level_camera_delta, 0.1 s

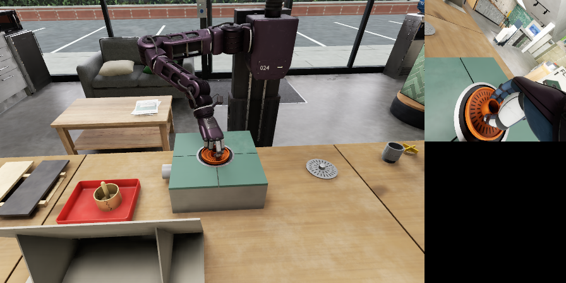R 5 452 595, 0 100 0, 45 0 -89, 24, tips 13 20 104, 19 57 105, 5 56 105, -8 36 47, -18 35 42. Base. Camera 567, -1 57 82, 100 1 0

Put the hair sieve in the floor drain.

R500503500500500500485t502517496i499491498m500492497r500499501l500500500 B500500500
